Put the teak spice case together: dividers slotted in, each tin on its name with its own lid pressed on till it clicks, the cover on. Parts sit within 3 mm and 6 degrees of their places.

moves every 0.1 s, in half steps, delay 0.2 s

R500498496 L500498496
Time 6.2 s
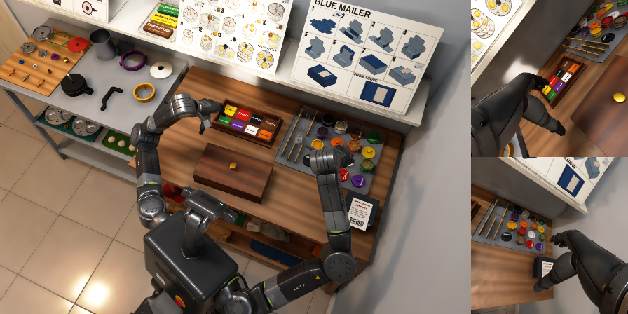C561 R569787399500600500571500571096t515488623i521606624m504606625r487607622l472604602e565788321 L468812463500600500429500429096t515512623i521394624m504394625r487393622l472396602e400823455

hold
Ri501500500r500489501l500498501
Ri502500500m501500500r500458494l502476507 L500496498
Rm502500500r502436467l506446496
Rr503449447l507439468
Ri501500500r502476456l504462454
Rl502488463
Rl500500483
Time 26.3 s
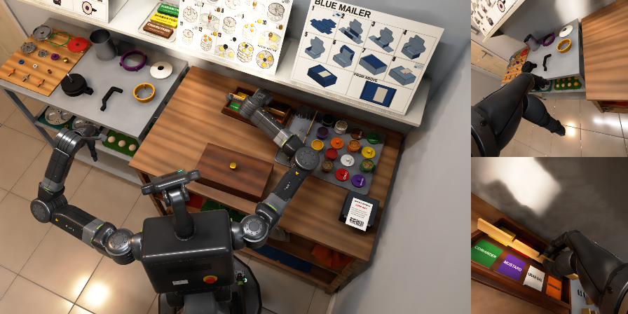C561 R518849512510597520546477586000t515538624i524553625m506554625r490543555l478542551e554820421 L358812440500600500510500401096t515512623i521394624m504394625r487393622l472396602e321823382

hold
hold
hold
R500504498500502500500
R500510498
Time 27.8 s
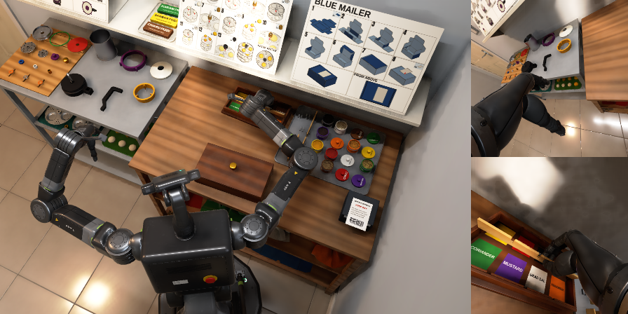C561 R519853513508598516548482586000t515538624i524553625m506554625r490543555l478542551e552821422 L358812440500600500510500401096t515512623i521394624m504394625r487393622l472396602e321823382

hold
hold
hold
R502510500496500500500
R502520500494500502500
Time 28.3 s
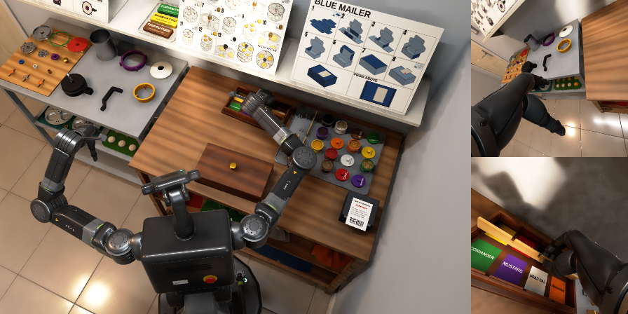C561 R519854514507599515549484586000t515538624i524553625m506554625r490543555l478542551e552821422 L358812440500600500510500401096t515512623i521394624m504394625r487393622l472396602e321823382

R500528500494500502500t503515495i497492497m500493497
R500526498
R500518498
hold
hold
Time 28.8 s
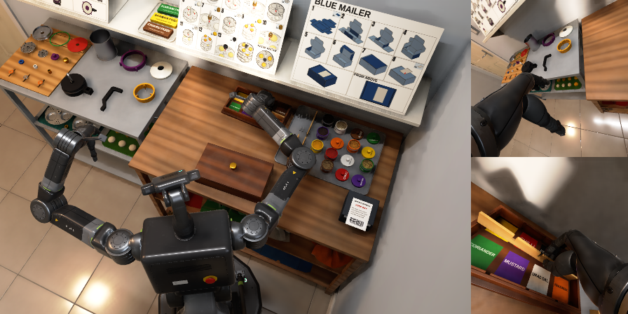C561 R519858514506599512549487586000t515539624i523554626m507554625r490543555l478542551e551823423 L357812440500600500510500401096t515512623i521394624m504394625r487393622l472396602e321823382

hold
hold
R500502500496500496500
R498492500494500494500
R498480500494500494500e488480508
R498470500496500496500
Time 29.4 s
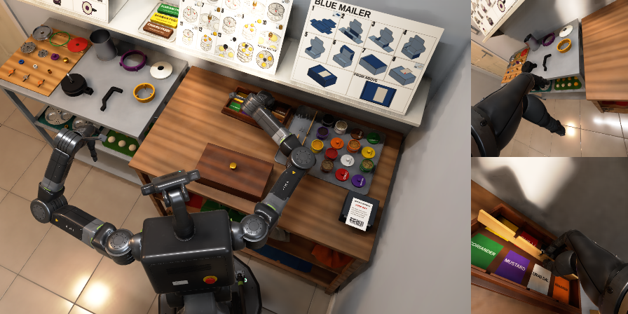C561 R519858514509599509548488587000t515539624i523553626m507554626r490543555l478542551e550823424 L358812440500600500510500401096t515512623i521394624m504394625r487393622l472396602e321823382

R502464498
R500470496i499492497m498493496
R500480498
hold
hold
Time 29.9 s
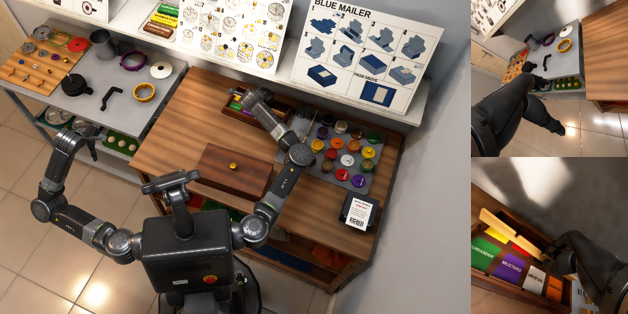C561 R519852514510599508548488587000t516539624i523554626m506554625r490543555l478542551e548819425 L358812440500600500510500401096t515512623i521394624m504394625r487393622l472396602e321823382

R502498498
hold
R502498498500498498500
R502500498502496498500
R502504500502494496500
R502508500502494496500t501514495
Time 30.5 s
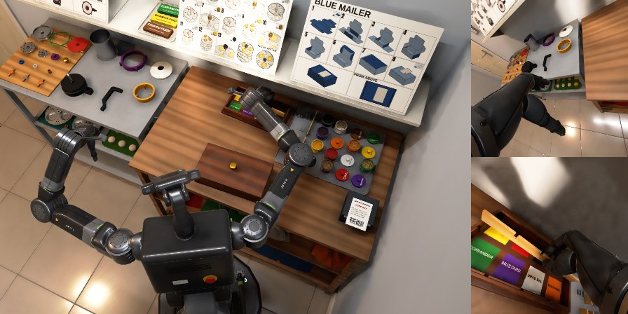C561 R519852514511599508548488587000t516539624i523554626m506554625r490543555l478542551e549819424 L358812440500600500510500401096t515512623i521394624m504394625r487393622l472396602e321823382

R502510498502496496500
R502508498
R502506496
R498504492
R496504490
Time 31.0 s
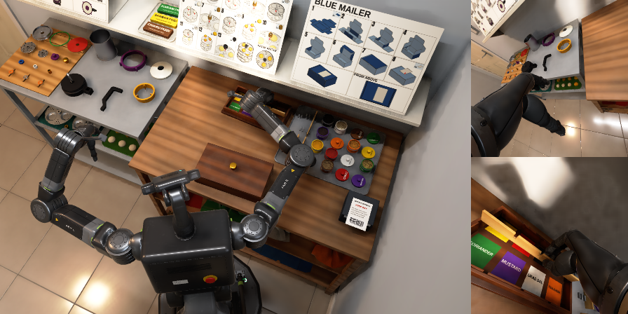C561 R519854514513599510544485588000t516539624i523554626m506554625r490543555l478542551e550820424 L358812440500600500510500401096t515512623i521394624m504394625r487393622l472396602e321823382

R496504488
R498500492496500502500
R502498500492500504500
R504500504490500506500
R504500504
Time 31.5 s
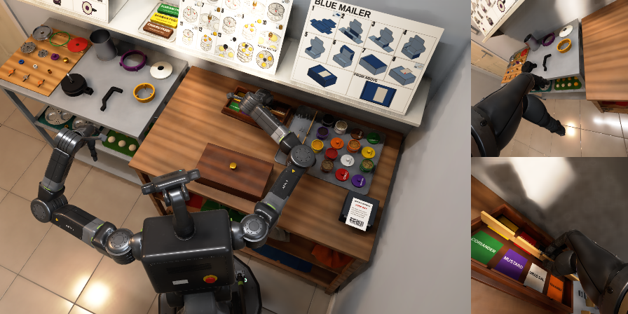C561 R519855513513599508544487589000t516539624i523554626m505554625r490543555l478542551e550820424 L358812440500600500510500401096t515512623i521394624m504394625r487393622l472396602e321823382

R504500502
Rt500514495i499492497m500494497
hold
hold
R500508500498500502500
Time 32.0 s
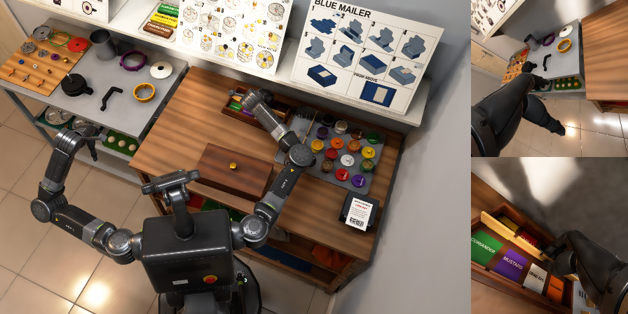C561 R519855514511599505545491589000t516538624i524554626m506554625r490543555l478542551e549820424 L358812440500600500510500401096t515512623i521394624m504394625r487393622l472396602e321823382

R500520502496498504500
R500528500496498504500
R502526500
R502514498
hold
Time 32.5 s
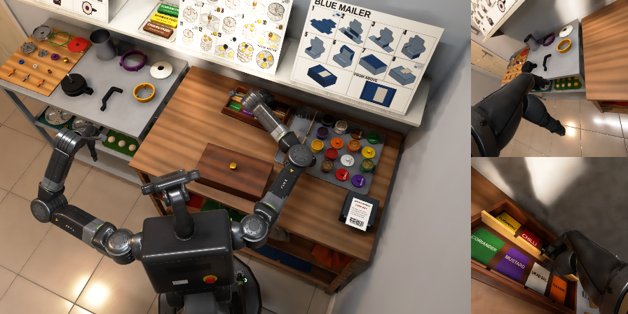C561 R519859514509600502544494590000t516538624i524553626m506553625r490543555l478542551e548822425 L358812440500600500510500401096t515512623i521394624m504394625r487393622l472396602e321823382

R502500498
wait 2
Rt500507498i499496499m500497499
R500498498t499500500i500499500m500499500
R500496498t500499500i500501500m500501500
R500494498t500498500i500502500m500502500
R500478498t500498500i500503500m500503500
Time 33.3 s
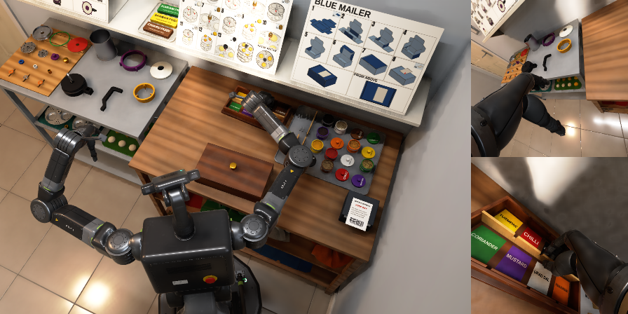C561 R519861514509600502544494590002t515537625i524554626m506554625r490543555l478542551e549823425 L358812440500600500510500401096t515512623i521394624m504394625r487393622l472396602e321823382

R500464494t500498500i500503500m500503500
R495456478500500502500t500493500i500509500m500508500r500498504l500499503
R489462460498502504500t500495500e516482488
R482472439498502508500t500496500i500506499m500506500r500498507l501498506e526486483
R480484427496504512500r500500504l501500503e533494477
